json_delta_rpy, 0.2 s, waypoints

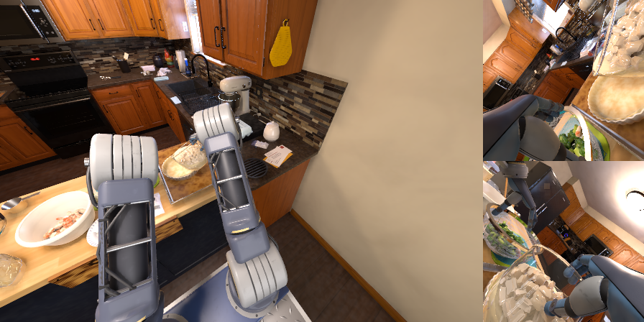R 805 -234 1174, 32 33 -89, 69 56 45, 35, tips 10 23 107, 18 70 91, 4 71 93, -12 69 91. L 823 15 1140, 25 -7 -97, -93 25 -26, 81, tips 13 10 103, 18 -89 104, 3 -89 105, -11 -90 102. Camera 133 -47 1701, 60 -41 -69, -56 -83 0

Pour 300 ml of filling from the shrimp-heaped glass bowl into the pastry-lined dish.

{"right": {"position": {"x": 0.6, "y": 0.1, "z": 7.9}, "rotation": {"roll": 0.6, "pitch": -0.9, "yaw": 0.0}, "grip": 0.25, "thumb": {"thumb_x": 1.0, "thumb_y": 30.2, "thumb_z": -10.4}, "index": {"index_x": 0.7, "index_y": -2.8, "index_z": -3.2}, "middle": {"middle_x": 0.0, "middle_y": -0.4, "middle_z": 0.2}, "ring": {"ring_x": 0.2, "ring_y": -3.0, "ring_z": -1.6}}, "left": {"position": {"x": -0.1, "y": 0.0, "z": 0.2}}}
